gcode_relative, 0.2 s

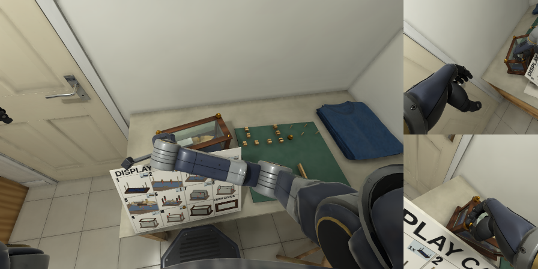R 424 88 977, 2 1 -100, 98 19 2, 1, tips 3 38 121, 22 48 120, 6 62 126, -10 42 59, -22 40 53. L 374 412 1260, 18 -11 -98, -85 49 -21, 66, tips 15 -6 125, 21 -87 125, 4 -87 125, -12 -88 122, -27 -89 109. Base. Head -9 56. Camera 97 -9 1577, 55 -8 -83, -15 -99 0

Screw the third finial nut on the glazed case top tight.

T1 G91 G1 X0.9 Y0.1 Z11.6 A-0.2 B0.2 C1.6 S0.0
T1 M100 (thumb) -6.3 -6.9 2.0
T1 M100 (index) 0.0 -1.4 -1.5
T1 M100 (middle) 0.4 6.1 2.2
T1 M100 (ring) 0.1 -0.1 -1.2
T1 M100 (little) -0.4 0.5 -1.3
T2 G91 G1 X1.4 Y0.3 Z-0.5
